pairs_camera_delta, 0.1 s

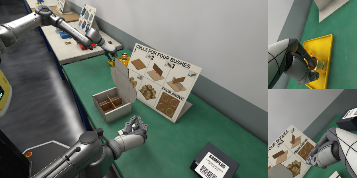R 14 121 610, 12 -48 87, 99 8 -10, 0, tips 17 42 135, 18 55 135, 7 47 80, -11 44 71. L -166 -233 1177, 6 55 84, -98 -14 16, 8, tips 16 -33 134, 17 -68 136, 7 -47 80, -11 -43 71. Base. Camera 624, 0 -78 -63

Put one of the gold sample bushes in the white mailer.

R: position x=+0 y=+0 z=+0 thumb thumb_x=+1 thumb_y=+4 thumb_z=-1 index index_x=+0 index_y=+0 index_z=+0 middle middle_x=+0 middle_y=+0 middle_z=+0 ring ring_x=+0 ring_y=+0 ring_z=-1 | L: position x=-1 y=+6 z=+5 grip=-1 thumb thumb_x=+1 thumb_y=+0 thumb_z=+0 index index_x=+0 index_y=+0 index_z=+0 middle middle_x=+0 middle_y=+0 middle_z=+0 ring ring_x=+0 ring_y=+0 ring_z=+0 | base forward=+0 left=+0 turn_left=+0.0
